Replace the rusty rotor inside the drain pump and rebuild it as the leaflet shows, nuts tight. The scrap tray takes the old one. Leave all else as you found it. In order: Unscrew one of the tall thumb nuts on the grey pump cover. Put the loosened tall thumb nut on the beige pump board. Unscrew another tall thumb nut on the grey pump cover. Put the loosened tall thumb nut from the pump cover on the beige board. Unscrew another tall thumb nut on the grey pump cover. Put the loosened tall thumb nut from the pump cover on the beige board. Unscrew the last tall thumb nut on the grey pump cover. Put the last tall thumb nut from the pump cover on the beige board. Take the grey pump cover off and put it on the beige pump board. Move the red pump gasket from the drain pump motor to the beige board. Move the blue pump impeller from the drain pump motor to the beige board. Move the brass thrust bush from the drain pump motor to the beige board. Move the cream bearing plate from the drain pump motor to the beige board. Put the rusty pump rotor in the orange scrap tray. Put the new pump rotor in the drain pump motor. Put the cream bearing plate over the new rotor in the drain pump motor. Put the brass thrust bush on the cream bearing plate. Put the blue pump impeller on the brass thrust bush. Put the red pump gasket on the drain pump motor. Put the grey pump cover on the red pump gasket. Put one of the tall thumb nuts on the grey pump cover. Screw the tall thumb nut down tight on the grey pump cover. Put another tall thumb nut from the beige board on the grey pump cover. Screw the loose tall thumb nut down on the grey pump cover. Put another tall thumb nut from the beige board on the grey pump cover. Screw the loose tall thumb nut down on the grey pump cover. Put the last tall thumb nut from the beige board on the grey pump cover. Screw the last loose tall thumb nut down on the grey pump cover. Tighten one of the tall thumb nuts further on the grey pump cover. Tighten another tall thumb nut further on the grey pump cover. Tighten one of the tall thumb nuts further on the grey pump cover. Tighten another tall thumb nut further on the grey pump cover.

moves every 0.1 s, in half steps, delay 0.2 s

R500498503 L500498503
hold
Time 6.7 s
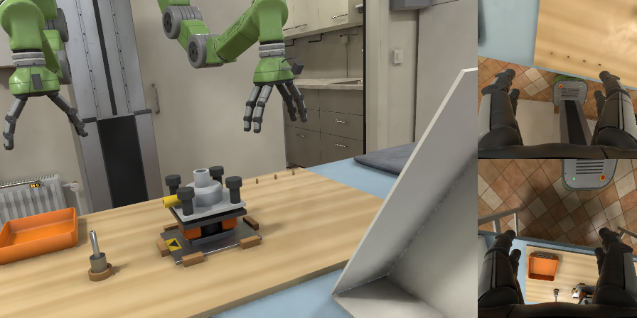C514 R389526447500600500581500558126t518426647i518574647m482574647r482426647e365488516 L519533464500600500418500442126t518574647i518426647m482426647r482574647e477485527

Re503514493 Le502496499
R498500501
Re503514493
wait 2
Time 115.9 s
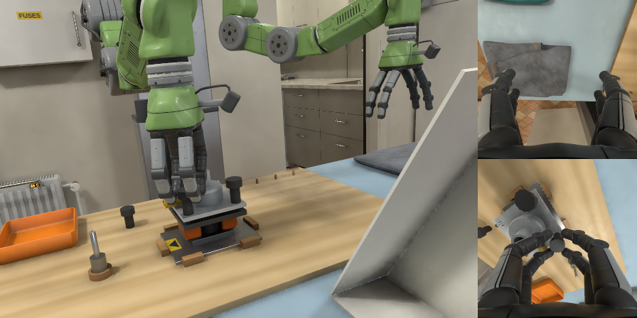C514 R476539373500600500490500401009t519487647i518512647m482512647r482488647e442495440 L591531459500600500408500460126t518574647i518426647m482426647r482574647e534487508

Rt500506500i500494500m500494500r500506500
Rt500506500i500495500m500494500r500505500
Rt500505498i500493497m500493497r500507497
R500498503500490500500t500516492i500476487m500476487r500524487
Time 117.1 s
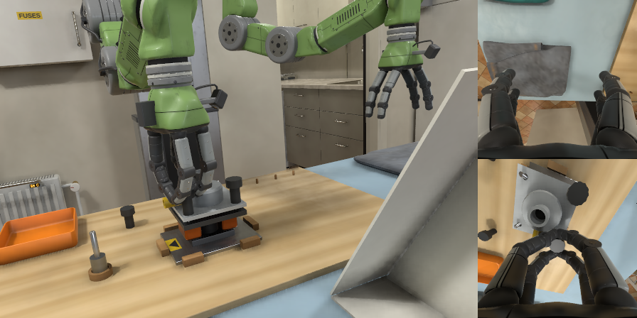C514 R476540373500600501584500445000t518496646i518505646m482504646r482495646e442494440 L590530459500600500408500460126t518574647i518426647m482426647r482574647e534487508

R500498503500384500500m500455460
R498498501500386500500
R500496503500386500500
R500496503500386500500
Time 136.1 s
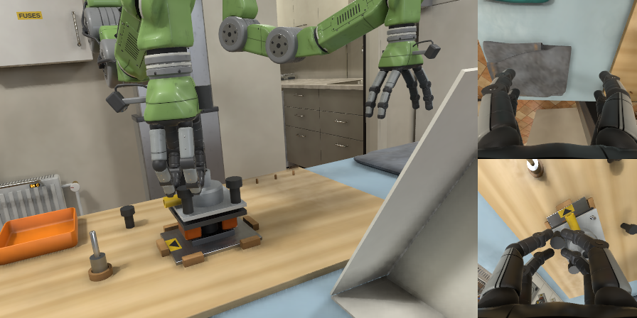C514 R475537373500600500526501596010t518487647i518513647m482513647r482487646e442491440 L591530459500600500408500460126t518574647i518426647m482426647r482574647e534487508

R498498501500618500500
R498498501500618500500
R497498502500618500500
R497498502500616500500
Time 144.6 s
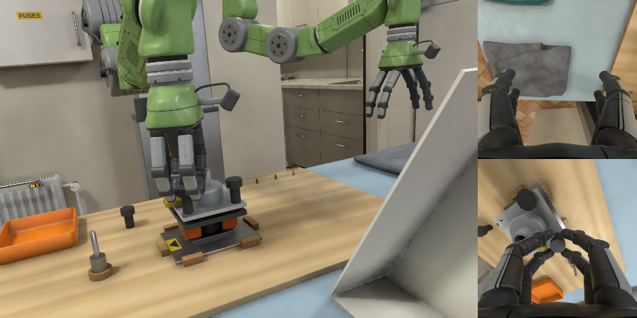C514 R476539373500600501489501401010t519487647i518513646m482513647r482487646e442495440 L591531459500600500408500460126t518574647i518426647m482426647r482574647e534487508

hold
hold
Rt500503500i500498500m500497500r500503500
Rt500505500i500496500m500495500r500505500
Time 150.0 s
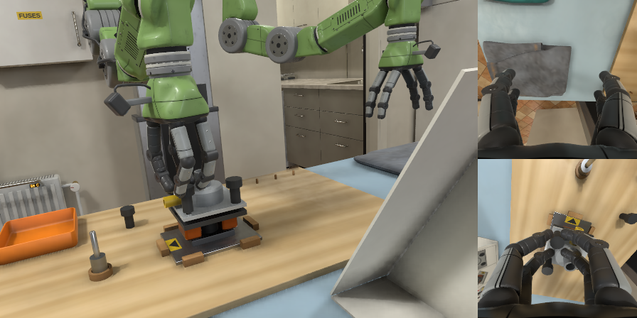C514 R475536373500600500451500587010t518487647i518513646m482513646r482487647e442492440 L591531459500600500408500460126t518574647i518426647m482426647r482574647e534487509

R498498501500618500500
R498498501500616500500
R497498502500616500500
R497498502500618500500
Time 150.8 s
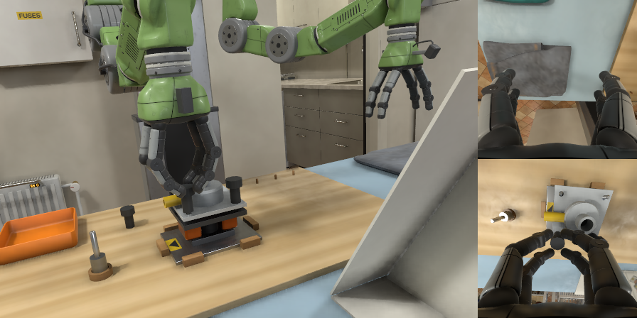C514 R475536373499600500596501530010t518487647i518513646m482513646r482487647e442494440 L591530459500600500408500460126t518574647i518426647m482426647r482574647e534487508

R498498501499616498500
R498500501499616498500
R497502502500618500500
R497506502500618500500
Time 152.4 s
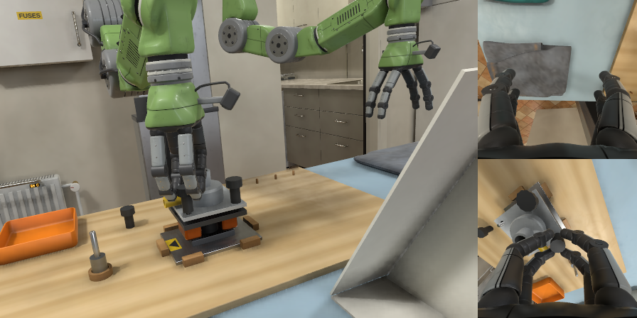C514 R476539373500600500489500401005t518490647i518510647m482511646r482490647e442496440 L591531459500600500408500460126t518574647i518426647m482426647r482574647e534487508

Ri500496500
R497498502500496500500t500506497i500491496m500491496r500509496
R497498502500478500500t500518490i500474485m500474485r500526485
R498498501500456500500t500527483i500463474m500463475r500536474
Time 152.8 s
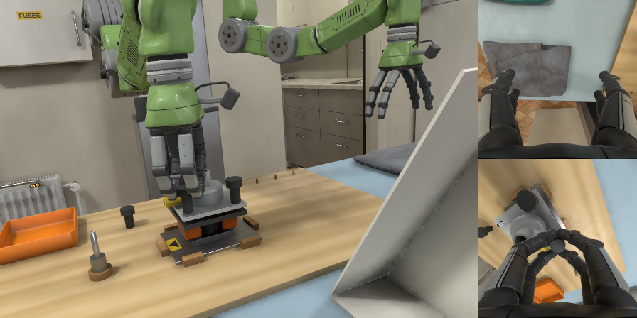C514 R476538373500600500490500401000t518493647i518507647m482508647r482493647e442496440 L591530459500600500408500460126t518574647i518426647m482426647r482574647e534487508

R498498501500426500500
R498496501500398500500t500526483i500463473m500464474r500537473
R497496502500388500500t500529480i500459468m500461469r500541468
R498498504500386500500t500532477i500456463m500458464r500544463
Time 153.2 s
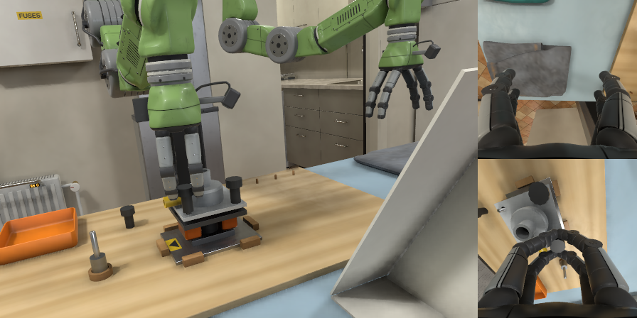C514 R476539373500600500533501406000t518496646i518505646m482505646r482495646e442496440 L591531459500600500408500460126t518574647i518426647m482426647r482574647e534487508

R498498501500386500500t500533475i500454460m500456461r500545460
R498498501500384500500m500456462
R498498504500386500500r500545461
R500498503500386500500t500532476
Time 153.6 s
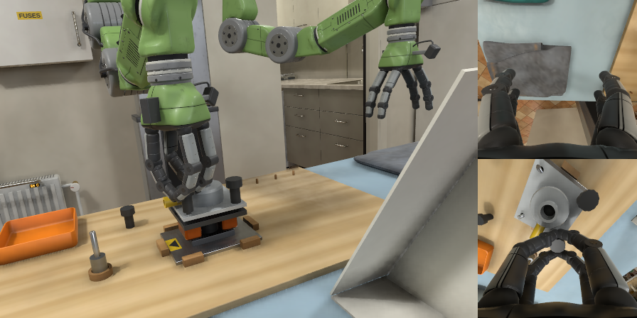C514 R476539373500600500593500465000t518497645i518505646m482504645r482496646e442495440 L590530459500600500408500460126t518574647i518426647m482426647r482574647e534487508

R500498503500384500500
R498498504500386500500
R497498502500386500500
R498498501500386500500
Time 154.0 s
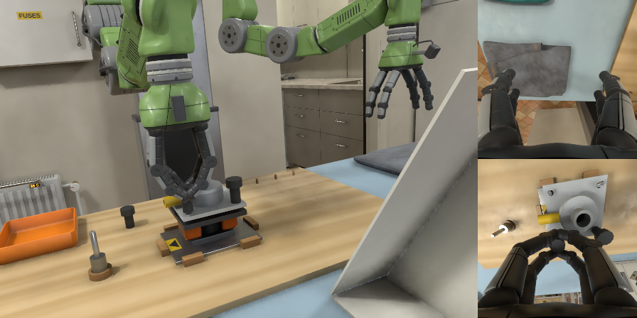C514 R475538373500600500587501549000t519497645i518506646m482504645r482495646e442494440 L590530459500600500408500460126t518574647i518426647m482426647r482574647e534487508

R498498501500386500500
R500498503500386500500
R497498502500386500500
R497498502500386500500
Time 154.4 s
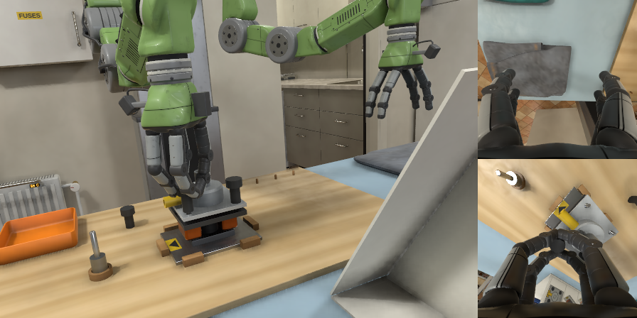C514 R476538373500600500508500600000t519497645i518505646m482504645r482496646e442493440 L591531459500600500408500460126t518574647i518426647m482426647r482574647e534487509

R498498501500386500500
R500498503500386500500
R497498502499384498500
R497498502499384498500
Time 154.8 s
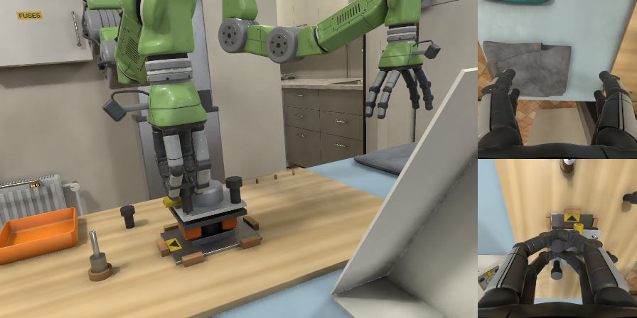C514 R475538373500600500437500578000t519497645i518505646m482504645r482496646e442491441 L591531459500600500408500460126t518574647i518426647m482426647r482574647e534487508

R497498502500386500500
R498498501500386500500
R498498501500386500500
R498498501500388500500
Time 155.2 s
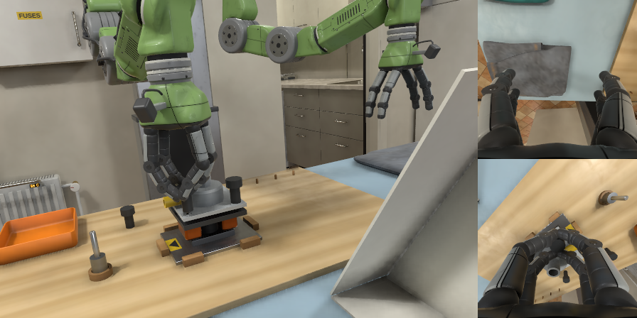C514 R475538373500600500400500490000t519497645i518505646m482504645r482496646e442489441 L590530459500600500408500460126t518574647i518426647m482426647r482574647e534487508

R498498504500402500500
R497498502499418498500
R497498502499430498500
R497496502500456500500
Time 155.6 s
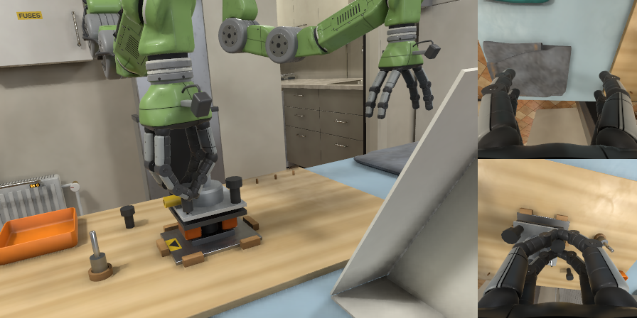C514 R476538373500600500429500430000t519497645i518505646m482504645r482496646e441486442 L591531459500600500408500460126t518574647i518426647m482426647r482574647e534487508

R498494501500484500500
R498490501t500531477i500456463m500458464r500543463
R498488501t500528480i500459467m500461469r500541468
R498484501t500529480i500458467m500460468r500541467
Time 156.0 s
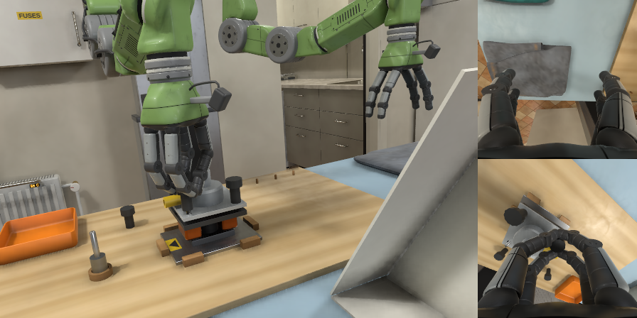C514 R476538373500600500450500413000t519497645i518505646m482504645r482496646e441485442 L591531459500600500408500460126t518574647i518426647m482426647r482574647e534487508

R498480504500502500500t500529479i500457466m500459467r500542466
R498476504500514500500t500530479i500457465m500459466r500543465
R498474501500530500500t500531478i500456463m500458465r500543464
R498474501500552500500t500531477i500455462m500457464r500544463
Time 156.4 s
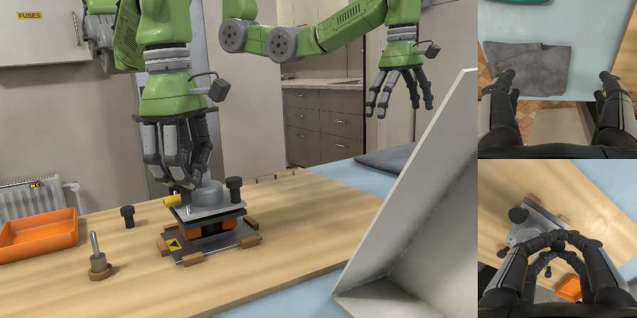C514 R476534373500600500448500414000t519497645i518506646m482504645r482496646e441484442 L591531459500600500408500460126t518574647i518426647m482426647r482574647e534487508

R498478501500564500500m500457463r500544462
R498488501500546500500t500532476i500454460m500456462r500545461
hold
hold
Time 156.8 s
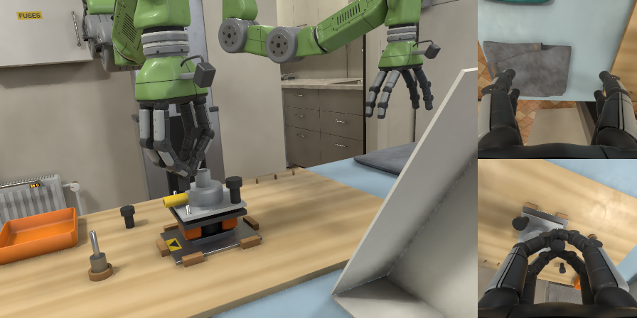C514 R476529373500600499420500440000t519497645i518506646m482504645r482496646e442483441 L591531459500600500408500460126t518574647i518426647m482426647r482574647e534487508

hold
R496478508500508500500t500530478i500456464m500458465r500543464
R490462517500522500500t500525484i500462473m500464474r500537473e495480506
R478470538500550500500t500520489i500469481m500472482r500530481
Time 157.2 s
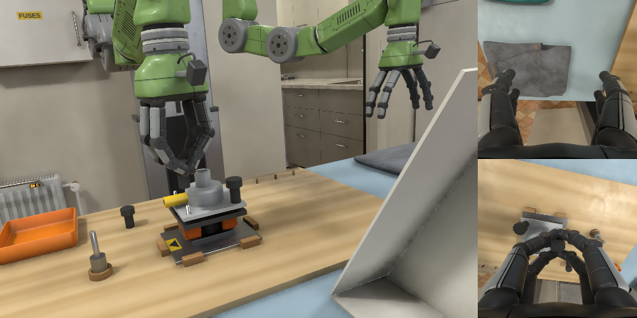C514 R475529373500600500418500443000t519497645i518505646m482504645r482496646e442483441 L591531459500600500408500460126t518574647i518426647m482426647r482574647e534487508

R466488559500580500500t500516491i500474485m500476486r500525485
R457502575502600499500t500514492i500477487m500479488r500522487
R453508582502610499500t500513493i500479489m500481490r500520489
R453532582503612500500t500512494i500481490m500483491r500518490
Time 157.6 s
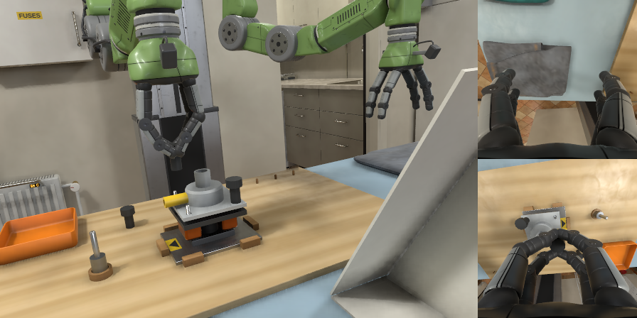C514 R470524382501600499401500486000t519496646i518506646m482505646r482495646e436486451 L591531459500600500408500460126t518574647i518426647m482426647r482574647e534486509

R455558578504612502500t500511495i500483491m500484492r500517492
R457574575504606502500t500510495i500483492m500485493r500516492
R463576568503592500500i500484492r500515492
R471574550503568500500m500486493r500515492
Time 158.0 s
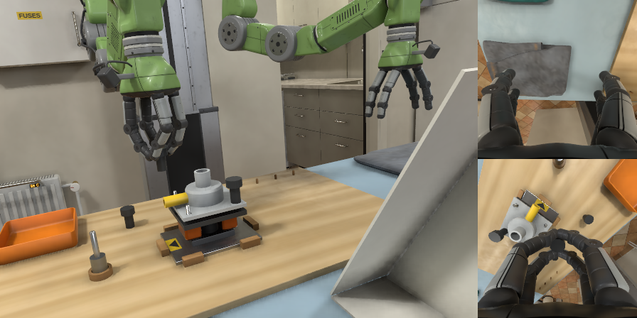C514 R460532400501600499424501564000t519495646i518506646m482505646r482495646e428500467 L590530459500600500408500460126t518574647i518426647m482426647r482574647e534486508

R482570530501542502500t500510495i500485493r500515493
R490558514501520502500r500514493
R497544507m500487493
R500532503t500509496m500487494
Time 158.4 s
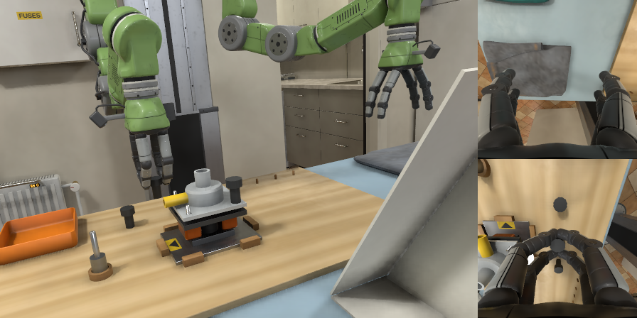C514 R455548409500600500459500591000t519495646i518506647m482506646r482495646e424511476 L590530459500600500408500460126t518574647i518426647m482426647r482574647e534486508

R500522503i500486493
R498514501
R498512501
R498514501
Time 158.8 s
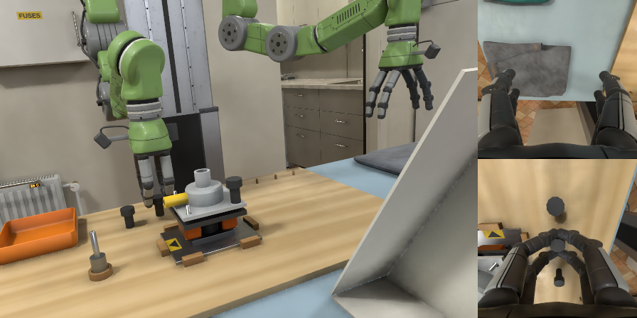C514 R455555409499600500460500592000t519495646i518506647m482506646r482495646e424512477 L591531459500600500408500460126t518574647i518426647m482426647r482574647e534486508

R498514501499500498500
R498514501
R497512502t500508497i500488495m500489495r500512495
R498506501t500506497i500490496m500491496r500510496
